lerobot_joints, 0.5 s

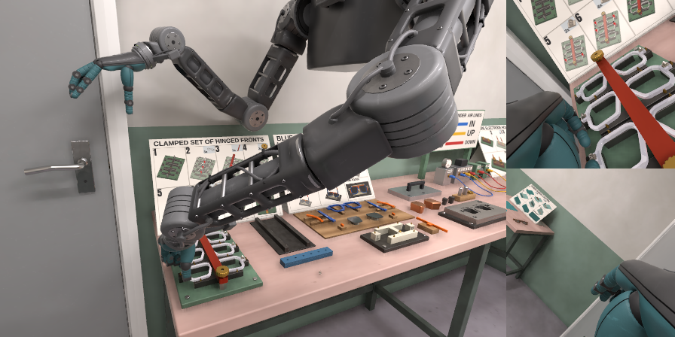R joints 18 12 -14 114 11 -72 4, 603 -164 389, 34 2 -94, 91 25 33, 96, tips 15 -12 123, 21 106 124, 4 106 125, -13 107 122. L joints 42 24 -83 63 96 -35 -68, 469 45 28, 1 -2 -100, -10 100 -2, 8, tips 18 -30 107, 18 -63 108, 6 -43 74, -10 -41 66. Torso joints 566. Base. Camera 537 586 422, -38 -88 -27, -92 39 3
{"right_j1.pos": 18.4, "right_j2.pos": 12.4, "right_j3.pos": -13.8, "right_j4.pos": 114.0, "right_j5.pos": 10.9, "right_j6.pos": -72.0, "right_j7.pos": 4.3, "right_grip.pos": 100, "right_thumb_x.pos": 14.9, "right_thumb_y.pos": -12.0, "right_thumb_z.pos": 123.1, "right_index_x.pos": 21.1, "right_index_y.pos": 105.6, "right_index_z.pos": 124.2, "right_middle_x.pos": 3.9, "right_middle_y.pos": 106.2, "right_middle_z.pos": 125.3, "right_ring_x.pos": -12.5, "right_ring_y.pos": 106.7, "right_ring_z.pos": 121.6, "left_j1.pos": 42.2, "left_j2.pos": 23.6, "left_j3.pos": -83.2, "left_j4.pos": 62.7, "left_j5.pos": 95.6, "left_j6.pos": -35.1, "left_j7.pos": -67.6, "left_grip.pos": 9, "left_thumb_x.pos": 17.6, "left_thumb_y.pos": -29.9, "left_thumb_z.pos": 106.8, "left_index_x.pos": 17.9, "left_index_y.pos": -63.4, "left_index_z.pos": 107.8, "left_middle_x.pos": 6.0, "left_middle_y.pos": -43.4, "left_middle_z.pos": 73.8, "left_ring_x.pos": -10.0, "left_ring_y.pos": -40.7, "left_ring_z.pos": 65.7, "t1.pos": 566.3, "forward.pos": 0.0, "left.pos": 0.0, "turn_left.pos": 0.0}

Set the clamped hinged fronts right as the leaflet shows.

{"right_j1.pos": 18.4, "right_j2.pos": 12.4, "right_j3.pos": -13.8, "right_j4.pos": 114.0, "right_j5.pos": 10.8, "right_j6.pos": -72.0, "right_j7.pos": 4.3, "right_grip.pos": 100, "right_thumb_x.pos": 14.9, "right_thumb_y.pos": -11.9, "right_thumb_z.pos": 123.1, "right_index_x.pos": 21.1, "right_index_y.pos": 105.6, "right_index_z.pos": 124.3, "right_middle_x.pos": 3.9, "right_middle_y.pos": 106.2, "right_middle_z.pos": 125.3, "right_ring_x.pos": -12.6, "right_ring_y.pos": 106.7, "right_ring_z.pos": 121.6, "left_j1.pos": 43.2, "left_j2.pos": 23.7, "left_j3.pos": -84.1, "left_j4.pos": 64.8, "left_j5.pos": 93.4, "left_j6.pos": -34.9, "left_j7.pos": -63.9, "left_grip.pos": 9, "left_thumb_x.pos": 17.6, "left_thumb_y.pos": -30.4, "left_thumb_z.pos": 106.8, "left_index_x.pos": 17.8, "left_index_y.pos": -64.0, "left_index_z.pos": 107.9, "left_middle_x.pos": 5.7, "left_middle_y.pos": -43.4, "left_middle_z.pos": 74.1, "left_ring_x.pos": -10.0, "left_ring_y.pos": -40.7, "left_ring_z.pos": 65.3, "t1.pos": 566.3, "forward.pos": -0.1, "left.pos": 0.0, "turn_left.pos": 0.0}
